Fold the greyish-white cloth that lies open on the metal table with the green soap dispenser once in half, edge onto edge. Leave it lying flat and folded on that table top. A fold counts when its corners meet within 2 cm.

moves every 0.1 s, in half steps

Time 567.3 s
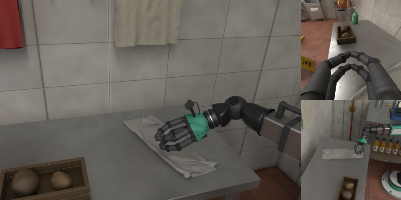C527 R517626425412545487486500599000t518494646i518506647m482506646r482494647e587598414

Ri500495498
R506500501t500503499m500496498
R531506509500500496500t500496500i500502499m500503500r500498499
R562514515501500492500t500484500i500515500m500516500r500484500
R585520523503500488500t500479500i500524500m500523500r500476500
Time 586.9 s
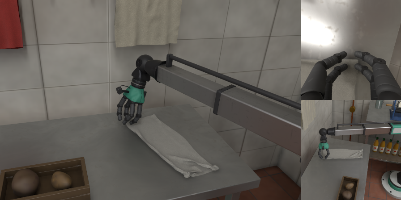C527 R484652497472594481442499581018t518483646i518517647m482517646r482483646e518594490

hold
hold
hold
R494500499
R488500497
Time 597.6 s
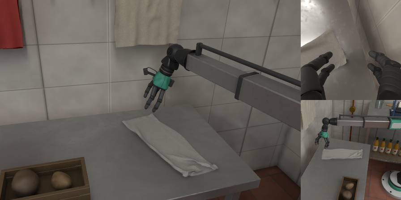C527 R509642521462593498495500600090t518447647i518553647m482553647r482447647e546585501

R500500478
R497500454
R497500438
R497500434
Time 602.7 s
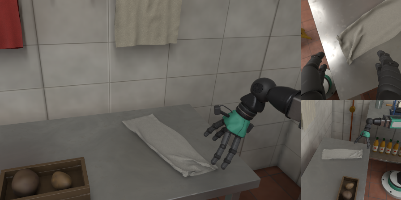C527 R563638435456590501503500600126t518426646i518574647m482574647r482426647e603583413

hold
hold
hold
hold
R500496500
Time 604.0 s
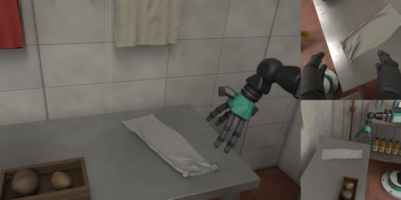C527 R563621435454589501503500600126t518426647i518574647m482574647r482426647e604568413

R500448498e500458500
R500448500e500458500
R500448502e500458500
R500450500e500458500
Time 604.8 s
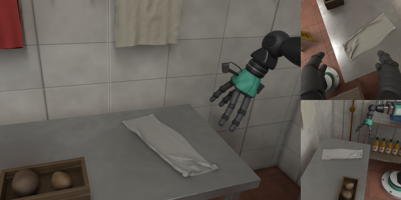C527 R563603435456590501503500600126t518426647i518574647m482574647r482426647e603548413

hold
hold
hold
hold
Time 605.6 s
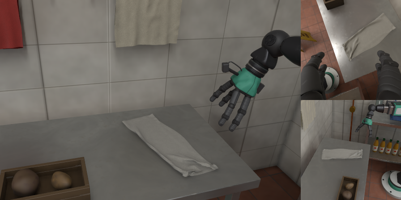C527 R563603435456590501503500600126t518426647i518574647m482574647r482426647e603548413

hold
hold
hold
hold
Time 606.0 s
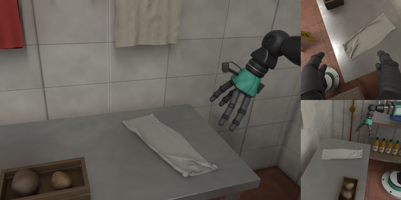C527 R563603435456590501503500600126t518426647i518574647m482574647r482426647e603548413

done
